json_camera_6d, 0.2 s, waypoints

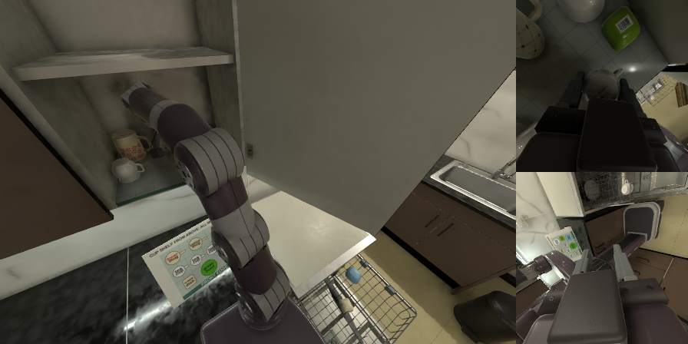R 503 634 192, -34 15 93, 35 94 -2, 42. L -230 -75 602, 18 41 90, 93 22 -28, 63. Base. Head 60 40. Camera 1823, 0 -77 -64
{"right": {"position": [0.503, 0.634, 0.192], "rotation": [0.873, -0.317, 0.370, 0.350, 0.936, -0.023], "gripper": 0.042}, "left": {"position": [-0.230, -0.075, 0.602], "rotation": [0.310, -0.887, 0.343, 0.934, 0.217, -0.284], "gripper": 0.063}, "base": [0.000, 0.000, 0.000], "head": [1.047, 0.699]}

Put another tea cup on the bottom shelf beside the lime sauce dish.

{"right": {"position": [0.503, 0.634, 0.192], "rotation": [0.873, -0.317, 0.370, 0.350, 0.936, -0.024], "gripper": 0.042}, "left": {"position": [-0.246, -0.093, 0.625], "rotation": [0.309, -0.890, 0.334, 0.935, 0.220, -0.277], "gripper": 0.053}, "base": [0.000, 0.000, 0.000], "head": [1.046, 0.698]}
